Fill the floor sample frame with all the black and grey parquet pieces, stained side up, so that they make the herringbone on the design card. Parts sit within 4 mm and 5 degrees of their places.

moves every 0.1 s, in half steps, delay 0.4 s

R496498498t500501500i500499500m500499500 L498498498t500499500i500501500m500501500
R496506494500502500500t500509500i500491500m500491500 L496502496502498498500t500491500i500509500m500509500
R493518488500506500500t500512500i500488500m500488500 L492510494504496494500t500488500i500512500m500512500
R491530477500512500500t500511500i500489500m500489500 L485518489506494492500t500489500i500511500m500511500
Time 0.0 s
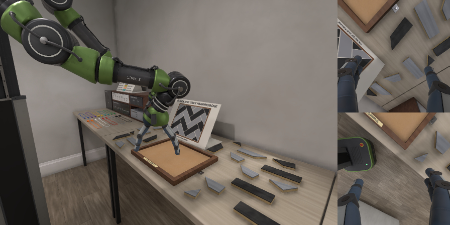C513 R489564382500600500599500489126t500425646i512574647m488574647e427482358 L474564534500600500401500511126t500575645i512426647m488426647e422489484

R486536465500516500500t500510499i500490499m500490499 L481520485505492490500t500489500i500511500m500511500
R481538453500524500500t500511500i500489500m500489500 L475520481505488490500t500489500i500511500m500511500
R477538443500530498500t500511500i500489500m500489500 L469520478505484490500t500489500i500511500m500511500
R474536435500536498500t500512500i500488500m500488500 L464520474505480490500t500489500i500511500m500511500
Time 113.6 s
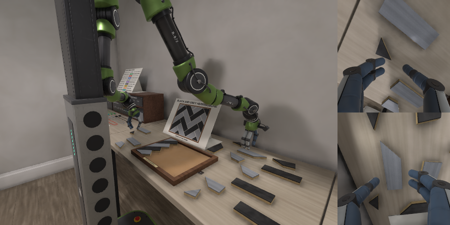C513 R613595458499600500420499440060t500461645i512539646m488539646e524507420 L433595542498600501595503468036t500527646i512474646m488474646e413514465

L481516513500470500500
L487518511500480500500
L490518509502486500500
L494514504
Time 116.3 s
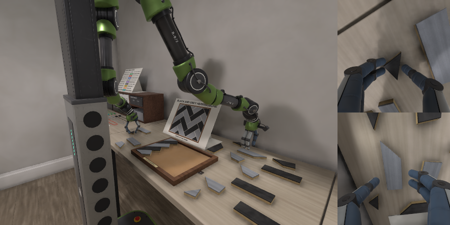C513 R613595458499600500420499440060t500461645i512539646m488539646e524507420 L427606550497600500599503514030t500524646i512476646m488476646e416515469

Lt500497499i500501500m500501500
Lt500494498i500503499m500503499
Lt500490496i500505498m500505498
Li500506498m500506498
Lt500491497i500507498m500507498
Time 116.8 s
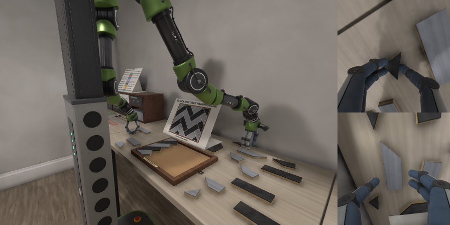C513 R613595458499600500420499440060t500461645i512539646m488539646e524507420 L427606550497600500599503514022t500519646i512480647m488480647e416515469

hold
hold
L498494500
L498486500
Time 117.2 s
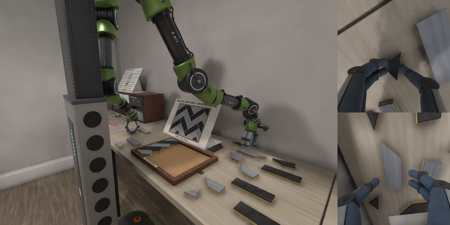C513 R613595458499600500420499440060t500461645i512539646m488539646e524507420 L427606550497600500599503514020t500517645i512480646m488480647e416515469

L498474500498500500500
L500464500
L506458496498502500500
L516456493500508500500
L527464488500514500500
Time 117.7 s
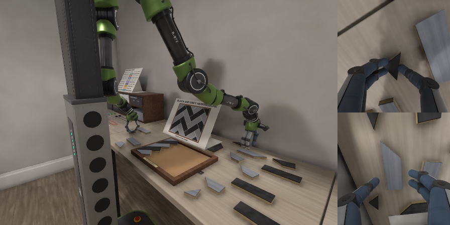C513 R613595458499600500420499440060t500461645i512539646m488539646e524507420 L427605550497600500599503514020t500517645i512480646m488480647e416515468

L539474486500520500500
L553486477500528500500
L562494470500534500500
L570498464500540500500
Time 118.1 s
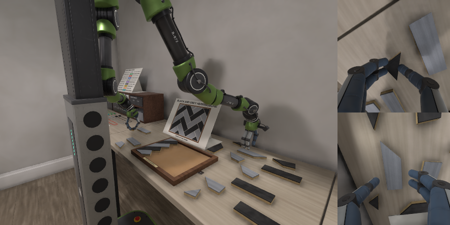C513 R613595458499600500420499440060t500461645i512539646m488539646e524507420 L429597549497600499599503511020t500517645i512480646m488480647e415514466

L572498462500542498500
L572498460500542498500
L570500458500542498500
L566500458500542498500
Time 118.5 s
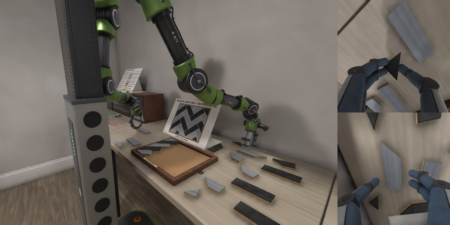C513 R613595458499600500420499440060t500461645i512539646m488539646e524507420 L437595546496600500600504497020t500517645i512480646m488480647e411513464

L562500456498544498500
L558500457498544498500
L553500455498544498500
L547498453498542498500
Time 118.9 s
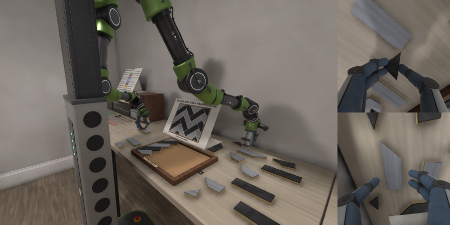C513 R613595458499600500420499440060t500461645i512539646m488539646e524507420 L451595538496600501595504468020t500517645i512480646m488480647e405514466

L545498453500542498500t500493498i500508498m500508498
L541500449500542498500
L539502448498542498500
L537500446498544498500
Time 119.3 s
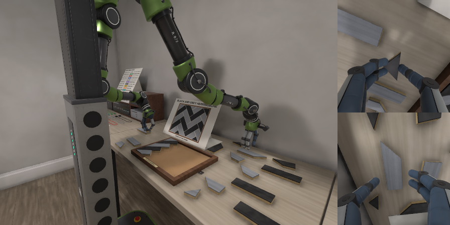C513 R613595458499600500420499440060t500461645i512539646m488539646e524507420 L461595531496600502585504447019t500517645i512480646m488480647e401514471

L535500446498544498500
L533500444500544498500
L529500442498542500500
L525498440498542500500
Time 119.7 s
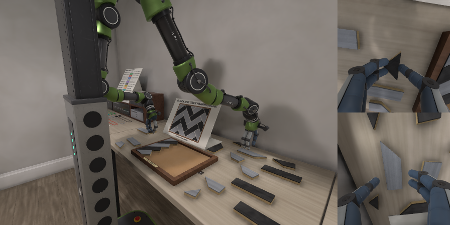C513 R613595458499600500420499440060t500461645i512539646m488539646e524507420 L469595522497600503568504427019t500518645i512481646m488481647e399515475

L521496441498542500500
L518496439498542498500
L514498437498542498500
L510500433498544500500
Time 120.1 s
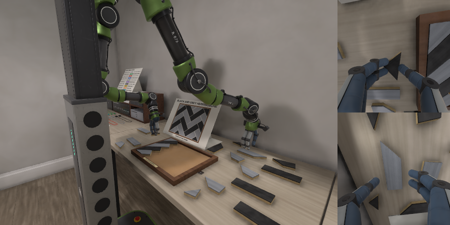C513 R613595458499600500420499440060t500461645i512539646m488539646e524507420 L475595511498600503543504410019t500518645i512481646m488481647e399515480

L508500431500544500500
L504500430500542500500
L500500430498542498500
L496500430498542500500
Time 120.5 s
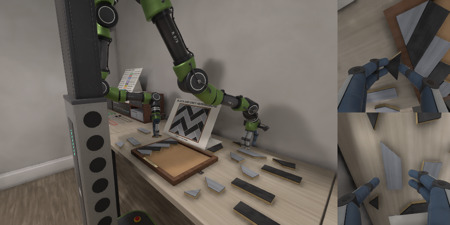C513 R613595458499600500420499440060t500461645i512539646m488539646e524507420 L479595502499600503521503402019t500518645i512481646m488481647e399516483

L494498430498544500500
L492498428500542500500
L492498426500542498500
L488498425500542500500
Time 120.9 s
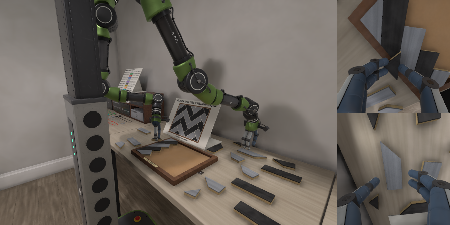C513 R613595458499600500420499440060t500461645i512539646m488539646e524507420 L480595489500600504495504400019t500518645i512481646m488481647e399516487

L483498423500544500500
L479500421500544500500
L477502421500542498500
L473504421500540498500
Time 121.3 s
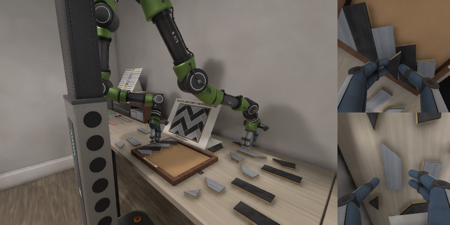C513 R613595458499600500420499440060t500461645i512539646m488539646e524507420 L479595475501600504465504406019t500518645i512481646m488481647e400516490

L472504426500538498500
L472504436500534500500
L475504447498528500500
L480506461498520500500
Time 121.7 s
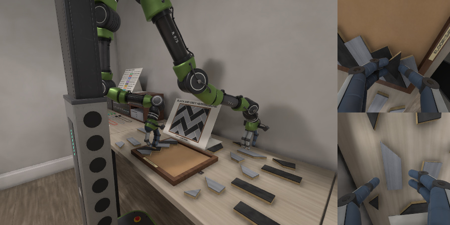C513 R613595458499600500420499440060t500461645i512539646m488539646e524507420 L476595463503600504444505417019t500518645i512481646m488481647e403516493

L484506473498514500500
L491504485500508500500
L496502494
hold
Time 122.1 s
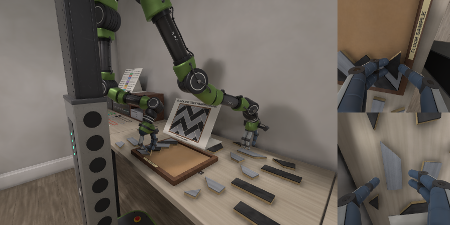C513 R613595458499600500420499440060t500461645i512539646m488539646e524507420 L471596450504600504427506432019t500518645i512481646m488481647e406517494

hold
hold
L496504498
L494508498
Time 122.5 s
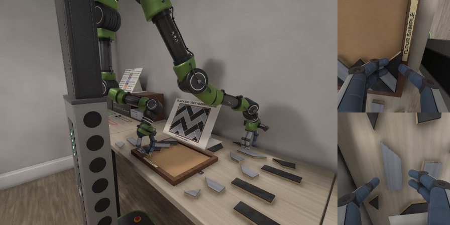C513 R613595458499600500420499440060t500461645i512539646m488539646e524507420 L470597447504600504424506436019t500518645i512481646m488481647e407517494

L494514498
L494516498
L496514498
L498510498
hold
L498502500
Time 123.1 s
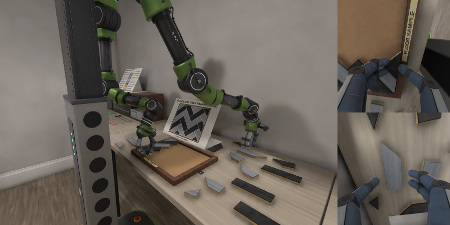C513 R613595458499600500420499440060t500461645i512539646m488539646e524507420 L469598447504600504424506436019t500518645i512481646m488481647e407517494

hold
hold
Lt500496499i500504499m500504499
Lt500499500i500501500m500501500
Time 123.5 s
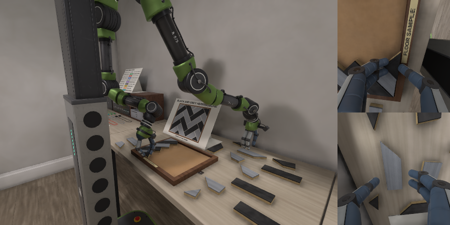C513 R613595458499600500420499440060t500461645i512539646m488539646e524507420 L469600447504600504424506436019t500518645i512481646m488481647e408517494

Lt500502500i500498500m500498500
Lt500503500i500497500m500497500
Lt500504500i500496500m500496500
Lm500496500
Lt500503500m500498500
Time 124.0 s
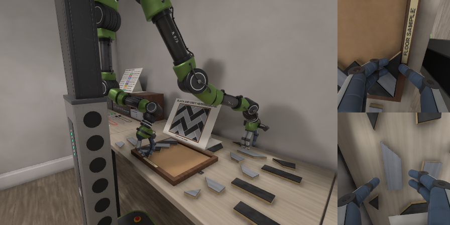C513 R613595458499600500420499440060t500461645i512539646m488539646e524507420 L469601447504600504424506436021t500519646i512480647m488481647e407517494

hold
hold
hold
L498496500498500500500t500504500i500497500m500497500
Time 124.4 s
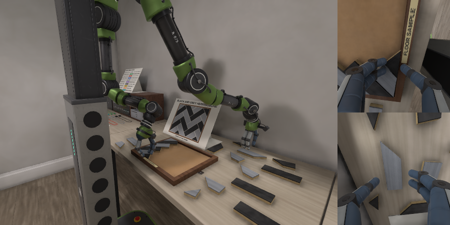C513 R613595458499600500420499440060t500461645i512539646m488539646e524507420 L469601447504600504424506436029t500523646i512477647m488477647e407517494

L498494500t500512500i500488500m500488500
L498488502496500502500t500514500i500486500m500486500
L498484504
L497480510498500502500
L493480522
L490484539
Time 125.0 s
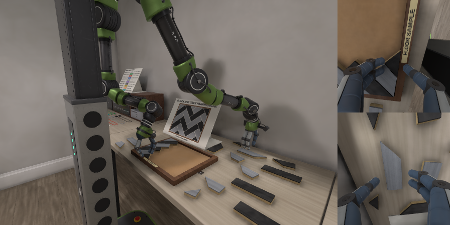C513 R613595458499600500420499440060t500461645i512539646m488539646e524507420 L469600447504600503424505436043t500531646i512470647m488470647e407517494

L485490559
L481496579
L478498597
L474500610
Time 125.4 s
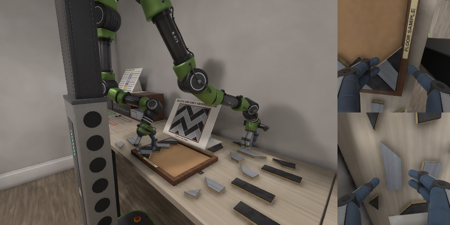C513 R613595458499600500420499440060t500461645i512539646m488539646e524507420 L469597449503600502423503436059t500539646i512462647m488462647e406517494

L473500618
L473500620502500498500
L473500622504500494500
L473500622506500492500
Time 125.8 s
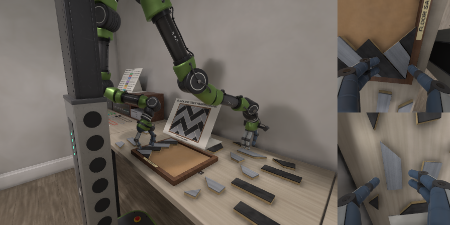C513 R613595458499600500420499440060t500461645i512539646m488539646e524507420 L466596464503600501423503436059t500539646i512462647m488462647e398516495

L471502622507500490500
L473502622510498491500
L473500622512498491500
L475498624512500493500
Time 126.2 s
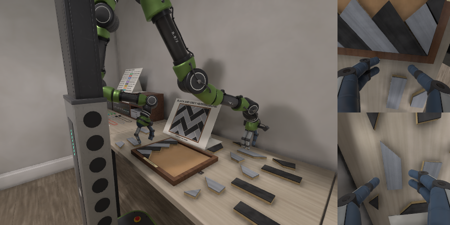C513 R613595458499600500420499440060t500461645i512539646m488539646e524507420 L462596483504600500424504436059t500539646i512462647m488462647e391514489

L475500624512500495500
L475500624510500499500
L475500624508500504500
L475498626508500506500
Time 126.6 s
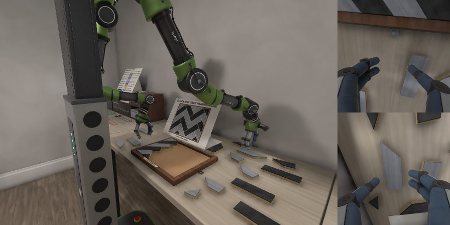C513 R613595458499600500420499440060t500461645i512539646m488539646e524507420 L457596507511599504425511435059t500539646i512462647m488462647e390513479

L475500626
R498500500 L475504622504498506500
R498504500 L477508616500498506500
R498512500 L480512601496500508500
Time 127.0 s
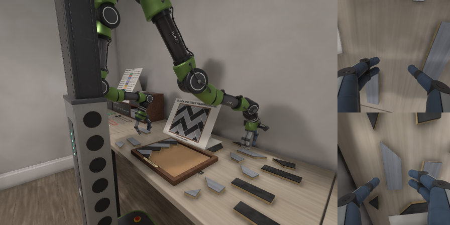C513 R613595458499600500420499440060t500461645i512539646m488539646e524507420 L453596529512599508425514436059t500539646i512462647m488462647e399515476

R498516500498500500500 L485514585494500508500
R498520502 L490516563492500508500
R498518502498500502500 L493516543490500509500
R498516502 L495512524492500506500
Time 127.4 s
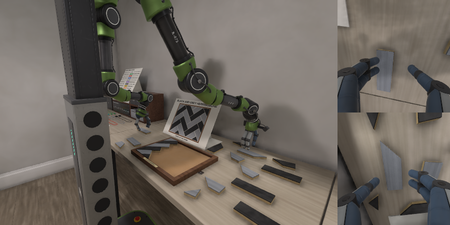C513 R613596459499600500420499440060t500461645i512539646m488539646e524506420 L449597550509599509425513435059t500539646i512462647m488462647e410517484

R498510500 L497508510494500504500
hold
R498500498
hold
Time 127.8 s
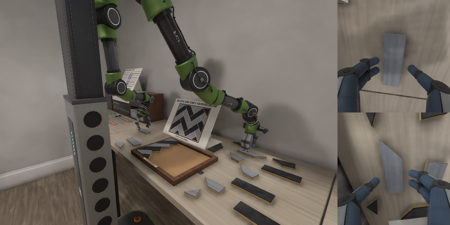C513 R613599459498600498420498440060t500461645i512539646m488539646e527505421 L447600560504600504424505435059t500539646i512462647m488462647e418517497

L500500500500500500500
hold
hold
R500502498
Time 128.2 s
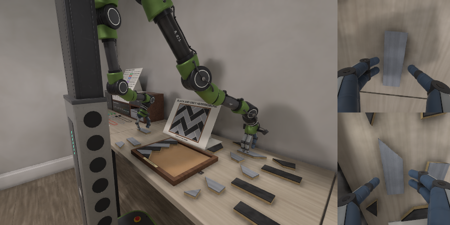C513 R613601459498600499420498440060t500461645i512539646m488539646e528504421 L447601561503600502424503435059t500539646i512462647m488462647e419517500

R500508498498500500500
R500518498
R498526500
R500524500
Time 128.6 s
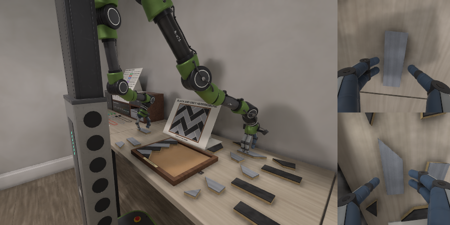C513 R613601459498600498420497440060t500461645i512539646m488539646e528504422 L447601561503600502424503435059t500539646i512462647m488462647e420516500

R498518498
hold
hold
L498498498
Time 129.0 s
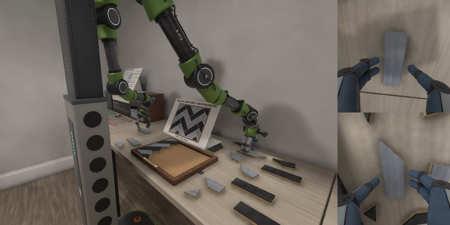C513 R613604459498600498420497440060t500461645i512539646m488539646e531502423 L447601561503600502424503435059t500539646i512462647m488462647e420516500

R498498498
hold
hold
Rt500504500i500496500m500496500
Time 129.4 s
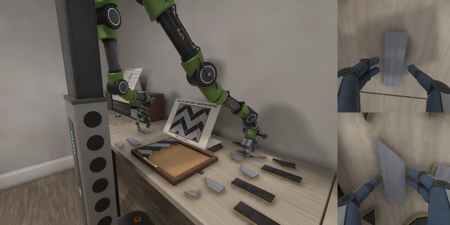C513 R613606459498600498420497440060t500461645i512539646m488539646e534500424 L447601561503600502424503435059t500539646i512462647m488462647e420516500

Rt500505500i500495500m500495500
Rt500505500i500495500m500495500
Rt500505500i500495500m500495500
Rt500505500i500495500m500495500
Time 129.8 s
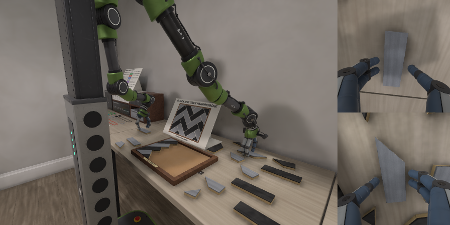C513 R613606459498600498420497440060t500461645i512538646m488538646e534500424 L447601561503600502424503435059t500539646i512462647m488462647e420516500

Rt500505500i500495500m500495500
Rt500505500i500495500m500495500
Rt500502500i500499500m500499500
Rt500505499i500497499m500497499
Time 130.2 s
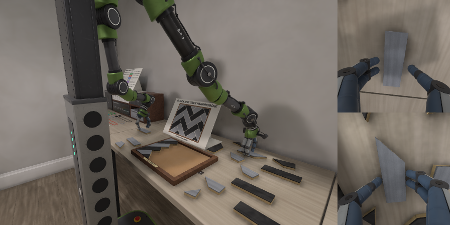C513 R613606459498600498420497440048t500467645i512533646m488533647e534500424 L447601561503600502424503435059t500539646i512462647m488462647e420516500

Rt500508498i500494499m500494499
Rt500509498m500493499
Rt500509498i500492499m500492499
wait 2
R498490500
R498482500
R498470500502500500500
R496462498
R494454498502498500500
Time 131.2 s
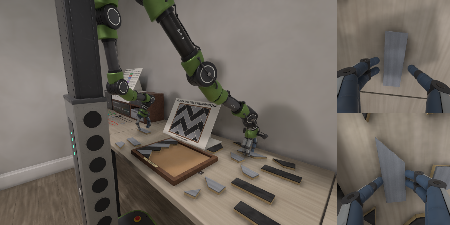C513 R613606459498600498420497440043t500470645i512530647m488530647e534500424 L447601561503600502424503435059t500539646i512462647m488462647e420516500

R490452497500494502500
R488458493500486500500
R483468491500480500500
R475484489500472500500
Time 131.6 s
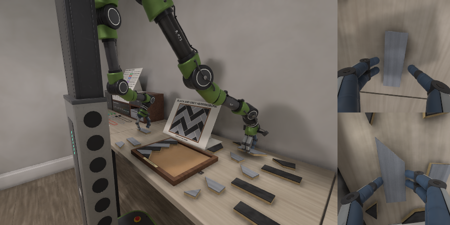C513 R613602459498600498420497440043t500470645i512530647m488530647e530503422 L447601561503600502424503435059t500539646i512462647m488462647e420516500

R469492490500466500500
R467498488500462500500
R465498486500460500500
R465498486500458500500
